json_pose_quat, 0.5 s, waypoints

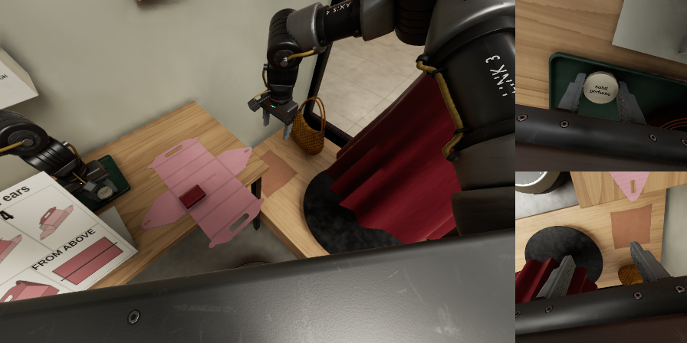R 580 -132 134, 0 0 -100, 81 59 0, 80. L 473 461 19, 0 0 -100, -58 82 0, 44. Base. Camera 119 -9 604, 53 -7 -84, -13 -99 0
{"right": {"position": [0.580, -0.132, 0.134], "rotation": [0.003, 0.452, 0.892, 0.000], "gripper": 0.080}, "left": {"position": [0.473, 0.461, 0.019], "rotation": [0.000, 0.303, -0.953, 0.002], "gripper": 0.044}, "base": [0.000, 0.000, 0.000]}

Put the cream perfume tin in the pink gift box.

{"right": {"rotation": [0.002, 0.454, 0.891, 0.000]}, "left": {"position": [0.478, 0.452, 0.053], "rotation": [0.000, 0.304, -0.953, 0.002], "gripper": 0.035}, "base": [0.000, 0.000, 0.001]}
